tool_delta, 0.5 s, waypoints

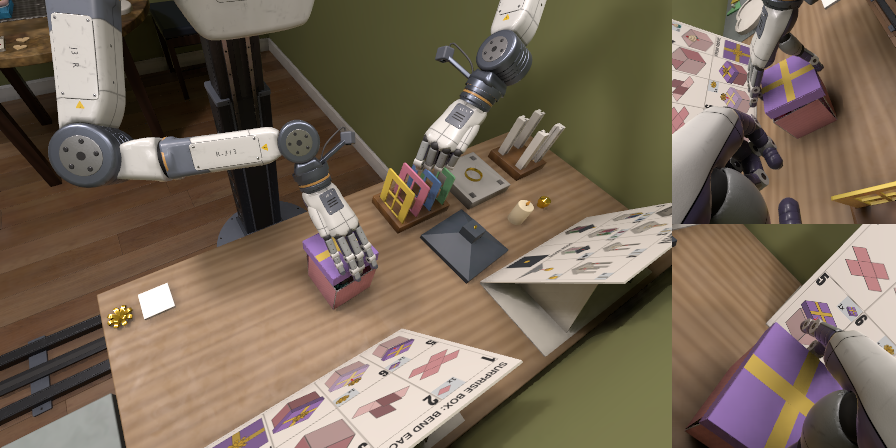R 48 569 378, 2 100 -4, 64 -5 -76, 96, tips 15 0 124, 26 138 104, 4 122 123, -16 137 106, -34 114 95. L 228 467 510, 0 100 0, 70 0 71, 15, tips 17 -25 106, 17 -68 108, 6 -44 74, -10 -40 66, -22 -39 60. Camera 687, 6 80 60, 100 -8 0

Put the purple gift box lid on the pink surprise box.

R500499510t500503501i500500500m500496501r500500500l500501499 L500500500500500500501t500500500i500500500m500500500r500499500l501500500
